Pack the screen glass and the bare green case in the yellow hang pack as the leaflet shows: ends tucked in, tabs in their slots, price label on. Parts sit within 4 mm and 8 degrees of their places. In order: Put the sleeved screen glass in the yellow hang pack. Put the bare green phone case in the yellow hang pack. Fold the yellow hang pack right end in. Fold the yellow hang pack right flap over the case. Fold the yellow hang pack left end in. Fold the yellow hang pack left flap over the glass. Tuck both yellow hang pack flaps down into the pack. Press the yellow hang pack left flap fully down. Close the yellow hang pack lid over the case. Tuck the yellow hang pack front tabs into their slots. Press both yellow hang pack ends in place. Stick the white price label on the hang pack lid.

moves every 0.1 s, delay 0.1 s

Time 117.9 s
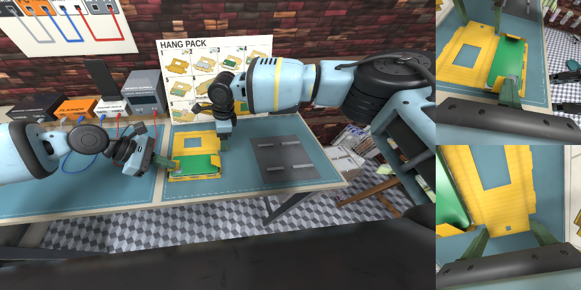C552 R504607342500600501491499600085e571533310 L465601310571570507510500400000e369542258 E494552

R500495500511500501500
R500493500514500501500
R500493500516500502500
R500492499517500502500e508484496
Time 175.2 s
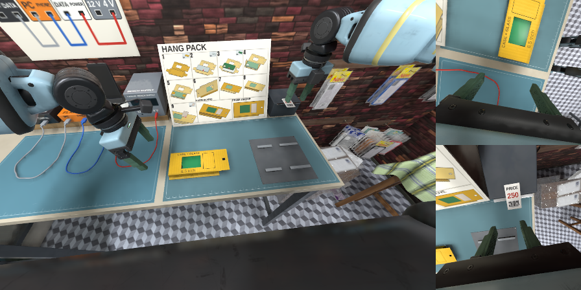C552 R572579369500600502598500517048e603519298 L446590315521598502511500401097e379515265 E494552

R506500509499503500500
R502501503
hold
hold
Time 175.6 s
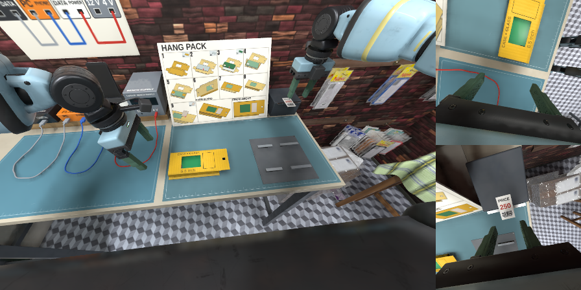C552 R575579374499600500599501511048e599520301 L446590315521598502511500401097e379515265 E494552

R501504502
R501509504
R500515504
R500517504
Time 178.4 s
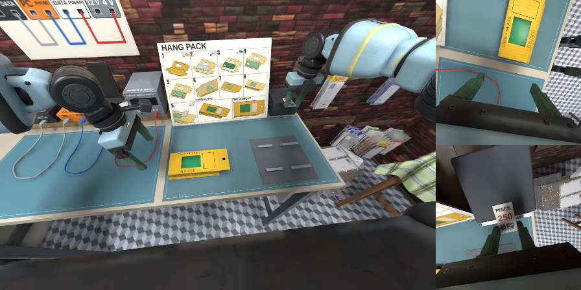C552 R575591376500600501599500512036e598527302 L446590315521598502511500401097e379515265 E494552

R501495495
R500494493
hold
R500498499
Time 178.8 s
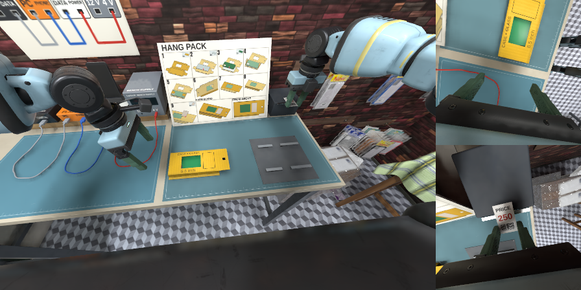C552 R575589374500600501599500512036e600525301 L446590315521598502511500401097e379515265 E494552

hold
R500500500
R499500498
R496498488e507492494
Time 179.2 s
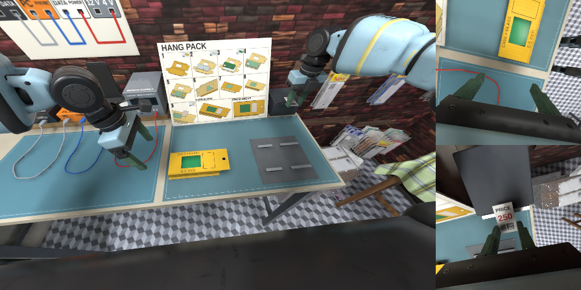C552 R575589373500600501599500512036e601525301 L446590315521598502511500401097e379515265 E494552

R491496477 Le500500500
R483494468500501500500e518486486
R477501460
R470492464
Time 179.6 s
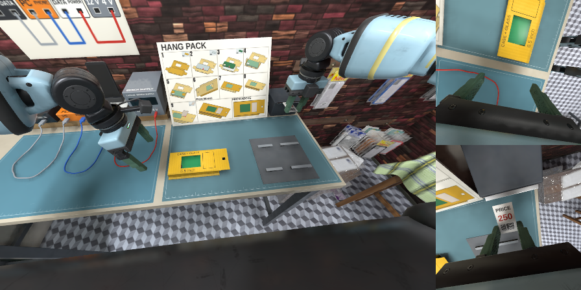C552 R570587362500600500599500511036e606521296 L446589314521598502511500401097e378515265 E494552

R468500465
R463502467e498491499
R459502470
R457503471
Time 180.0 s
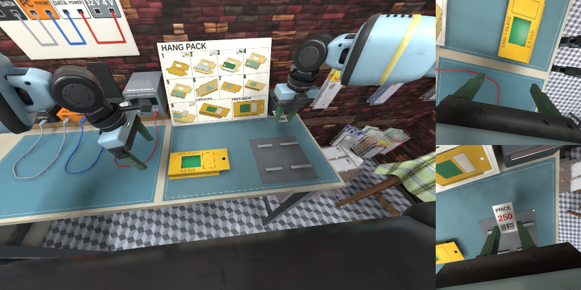C552 R555588348500600501599500511036e609518294 L446590315521598502511500401097e378516265 E494552

R457506471e483495508
R455504473
R454505474
R454505475e471494512
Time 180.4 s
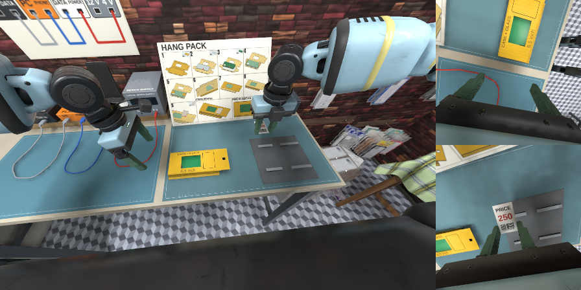C552 R536589335500600501599500511036e602514297 L446589315521598502511500401097e379515265 E494552

R454507473
R454508475
R453510476e462499511
R453510478 L500500500
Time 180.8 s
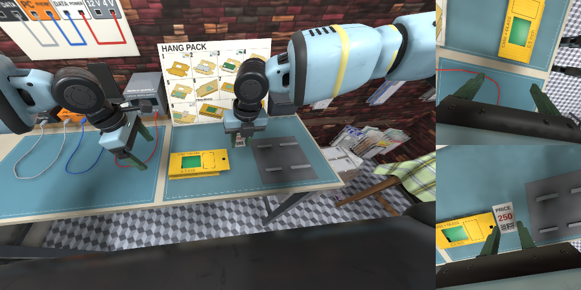C552 R515593324500600500599500511036e587513303 L446590315521598502511500401097e379515265 E494552

R454511479
R460513482
R470515486e470505504
R481515491
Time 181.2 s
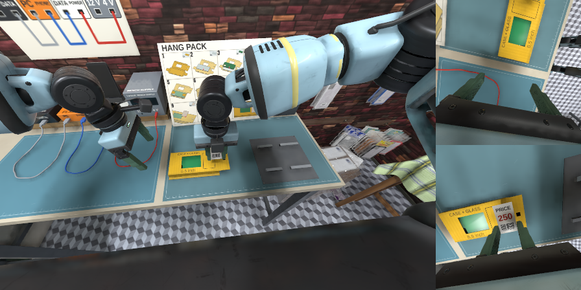C552 R497598315500600500599500511036e570515306 L446590315521598502511500401097e379515265 E494552

R490514495
R496509498
hold
hold
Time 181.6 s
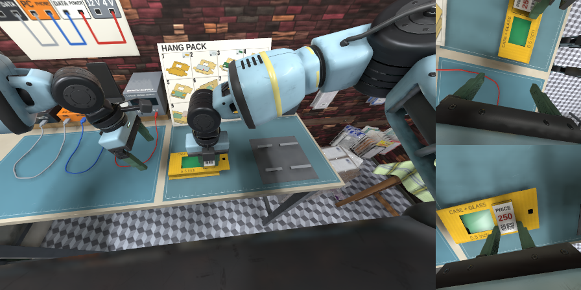C552 R493603313500600500599500511036e563517307 L446590315521598502511500401097e379515265 E494552

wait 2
R500502500
R499504500
R499505500
R500505500
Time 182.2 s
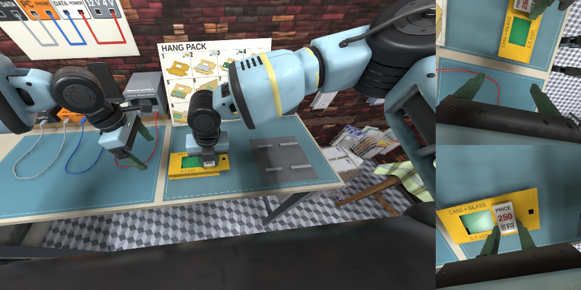C552 R493604313500600500599500511036e563518308 L446590315521598502511500401097e379515265 E494552

hold
R500502500
hold
hold
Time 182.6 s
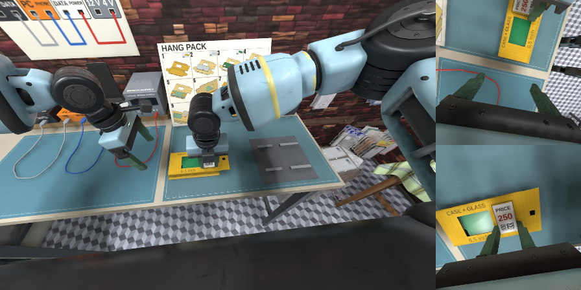C552 R493605313500600500599500511036e563518308 L446590315521598502511500401097e379515265 E494552

R500501500500501500508
hold
R500501500500500500500
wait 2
R500500500
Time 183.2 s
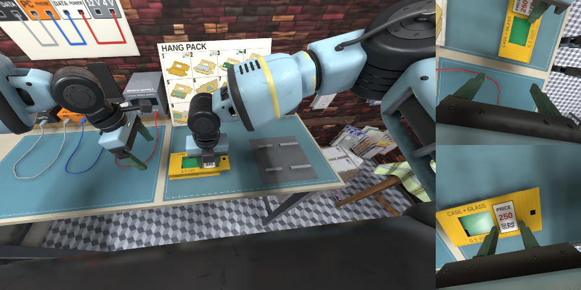C552 R493605313500600500599500511044e563518308 L446590315521598502511500401097e379515265 E494552

R500498500
R500496502
R500494504
R500495503
hold
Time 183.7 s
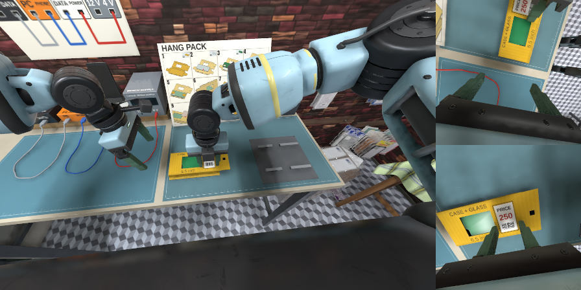C552 R493604314500600500599500511044e563518308 L446590315521598502511500401097e379515265 E494552

hold
hold
R500501500500500500460
R500502501500500500460
R500503501500500500460
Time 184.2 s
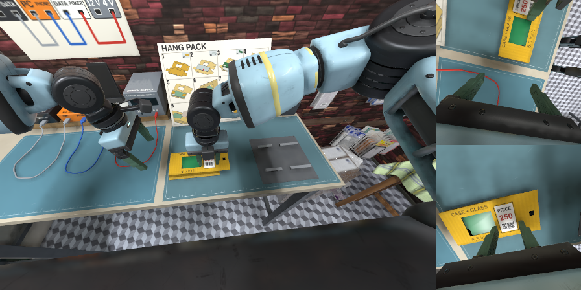C552 R493603314500600500599500511042e563518308 L446590315521598502511500401097e379515265 E494552

R500502500500500500473
R500502499
R499502499
R499504500
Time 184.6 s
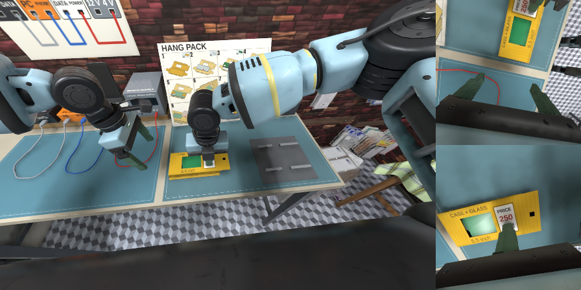C552 R493604314500600500599500511000e563518308 L446590315521598502511500401097e379515265 E494552

R500504500
R500504499
R501504499
hold
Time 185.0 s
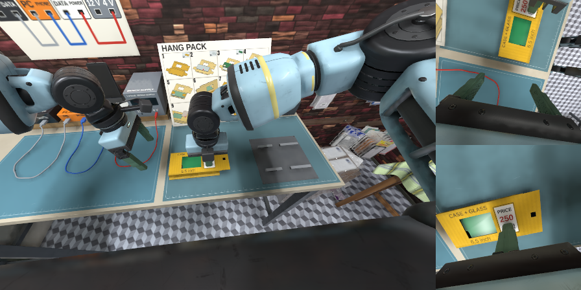C552 R492605314500600501599500511000e563519308 L446590315521598502511500401097e379515265 E494552

hold
R501501499
R501498500
R500496504
R499495508
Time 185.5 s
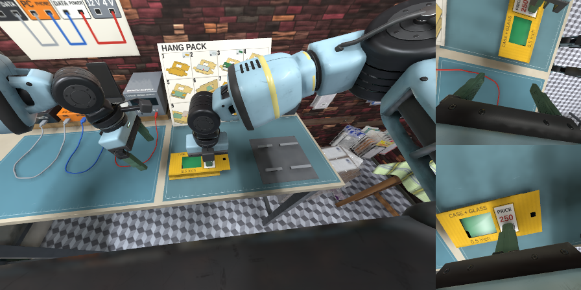C552 R493605314500600500599500511000e563519308 L446590315521598502511500401097e379515265 E494552

R499499509e498499500
R499502509
R499504506
R500506502
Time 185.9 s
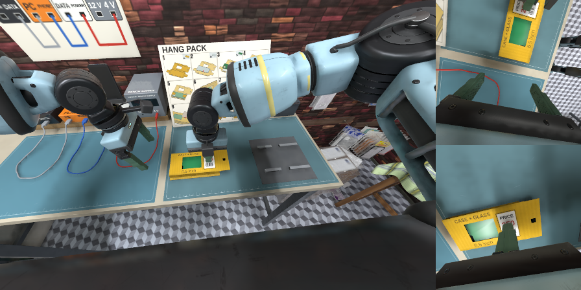C552 R492606319500600500599500511000e562520308 L446591315521598502511500401097e379515266 E494552

R500503501
R500504500
hold
R500503500
R500501500
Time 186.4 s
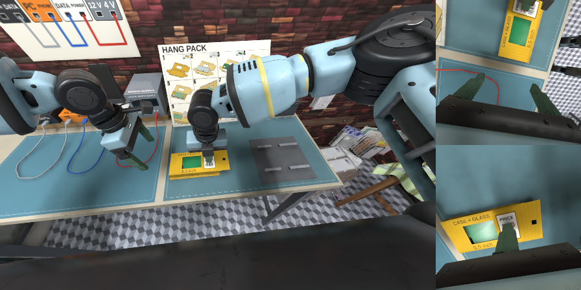C552 R492606319500600500599500511000e562521309 L446591315521598502511500401097e379516266 E494552

R500498501
R500496504
R499496508
R499499510
R499502509
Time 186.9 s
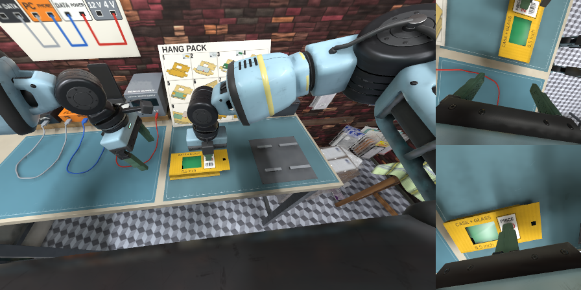C552 R492605321500600500599500511000e562521309 L446591315521598502511500401097e379516266 E494552

R499504506
R499505502
R500504501
R500505500
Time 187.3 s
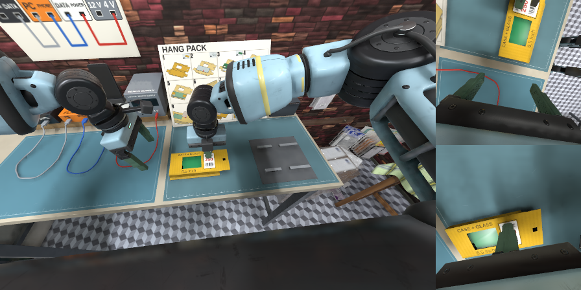C552 R491606323500600500599500511000e562523309 L446591315521598502511500401097e379515266 E494552

hold
R500504500
R500501500
R500498500
R500495500
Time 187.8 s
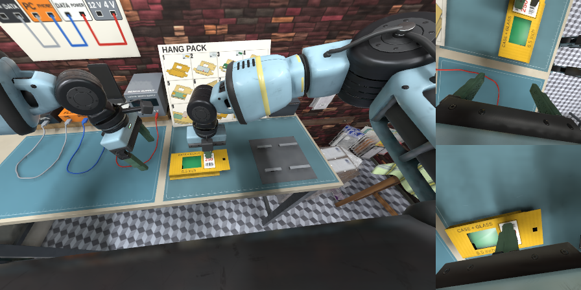C552 R492606323500600500599500511000e562523309 L446591315521598502511500401097e379516266 E494552

R500494500
R500496500
hold
hold
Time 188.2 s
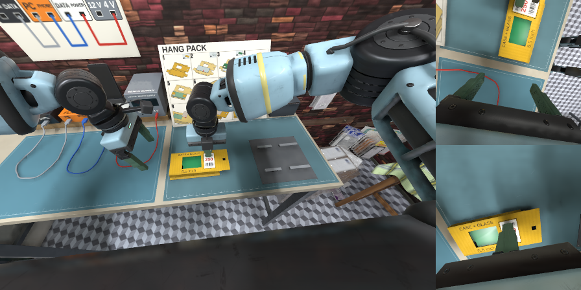C552 R491604323500600500599500511000e562522309 L446591315521598502511500401097e379515266 E494552

hold
R502489500500500500540
R506478499500500500540
R513470499500500500540
R520469499500500500540
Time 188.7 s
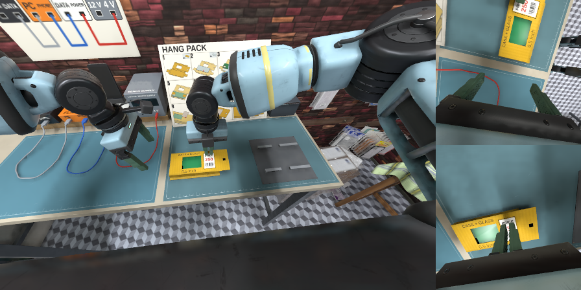C552 R493600323500600500599500511013e564519308 L446591315521598502511500401097e379515266 E494552

R526470499500500500540e527481492
R531472499500500500540
R536475498499500500540
R539478498499500500539
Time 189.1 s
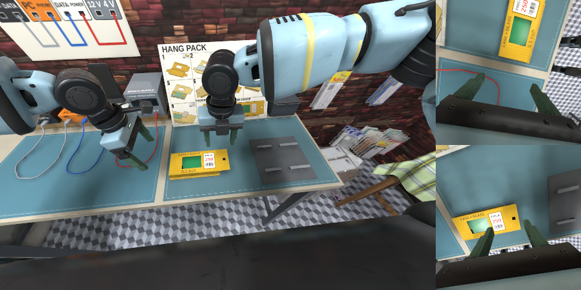C552 R503586323499600501599500511071e576511305 L446591315521598502511500401097e379515266 E494552

R540482497e537490486
R537486497500500499500
R529491498
R521497499
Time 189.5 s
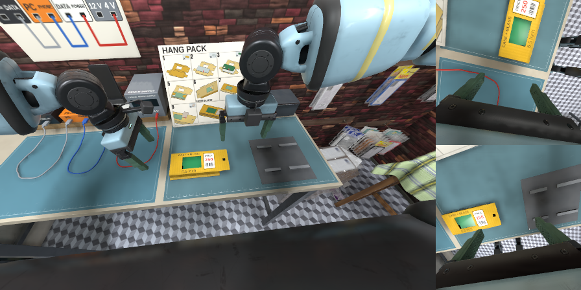C552 R520579322499600501599501511110e593508299 L446592316521598502511500401097e379516266 E494552

R512498500
hold
hold
hold
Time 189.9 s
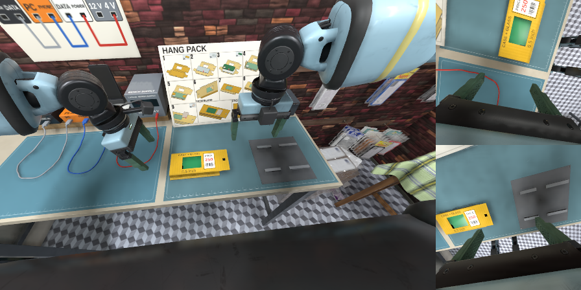C552 R526578322500600500599500511110e598509297 L446592316521598502511500401097e379516266 E494552

hold
hold
hold
hold
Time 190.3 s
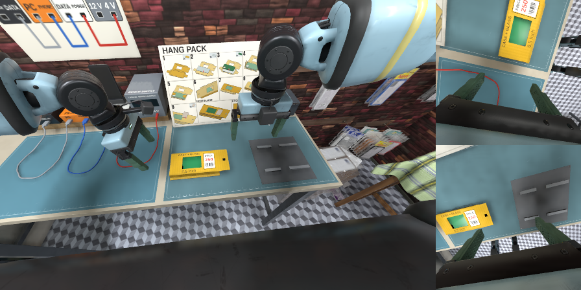C552 R526578322500600500599500511110e598509297 L446592316521598502511500401097e379516266 E494552

hold
hold
hold
hold
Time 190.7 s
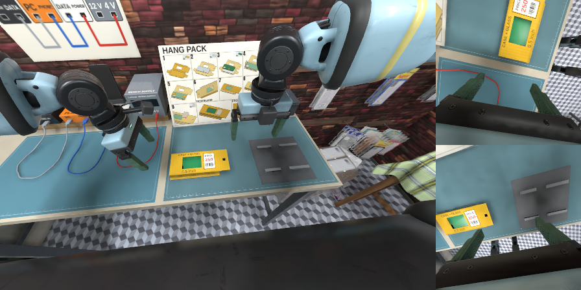C552 R526578322500600500599500511110e598509297 L446592316521598502511500401097e379516266 E494552

done
